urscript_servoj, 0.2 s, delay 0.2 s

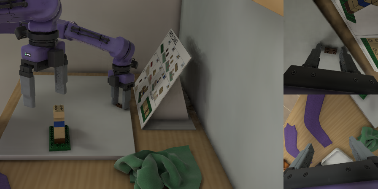R joints 159 55 35 106 88 109 -148, 454 -318 281, 0 0 -100, 56 83 0, 94. L joints 85 32 85 60 -60 -97 -78, 635 242 31, 0 0 -100, 70 -72 0, 48. Torso joints 702. Base. Camera 617 -1268 662, 6 93 -37, 100 -5 5
servoj([2.7771, 0.9662, 0.6046, 1.8424, 1.5394, 1.9008, -2.5914]) # right
rq_move(0) # right
servoj([1.4861, 0.5563, 1.4756, 1.0532, -1.0487, -1.6950, -1.3567]) # left
rq_move(123) # left
set_torso([0.702])
set_base([0.000, 0.000, 0.0000])

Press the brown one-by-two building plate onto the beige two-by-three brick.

servoj([1.4862, 0.5562, 1.4752, 1.0511, -1.0482, -1.6938, -1.3592]) # left
rq_move(237) # left
